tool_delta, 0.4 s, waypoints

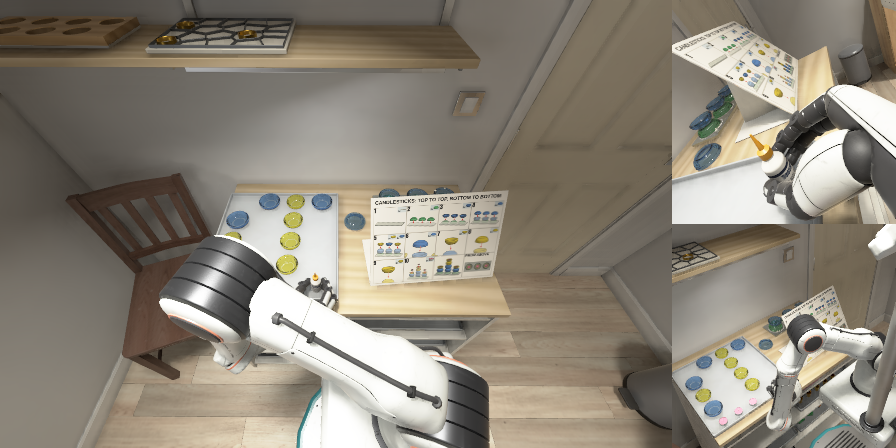R -61 774 393, 16 42 89, 98 -1 -17, 28, tips 22 40 177, 33 89 178, 9 90 178, -14 59 83, -31 58 76. Base. Head 0 50. Camera 828, 0 77 64, 100 0 0

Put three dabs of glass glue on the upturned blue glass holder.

R497500501500500500485t500506500i500498500m500497499r500500500l500500500 B500500500
